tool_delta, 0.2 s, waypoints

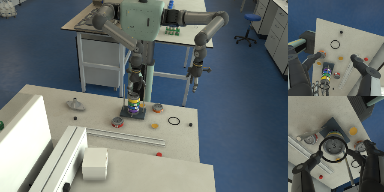R 4 955 1406, 0 100 1, 68 -1 73, 61, tips 0 -45 145, 23 78 145, 0 35 146, -23 77 145. L 375 849 1341, -1 100 1, 2 1 -100, 79, tips 0 49 145, 23 -102 129, 0 -48 147, -23 -100 131. Base. Camera 1162, 4 58 81, 100 -7 0

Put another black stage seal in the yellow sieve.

R500500502500500500485t500509499i500500500m500484496r500500500 L500500500500500500501t500500500i500500500m500499500r500497497 B500500500
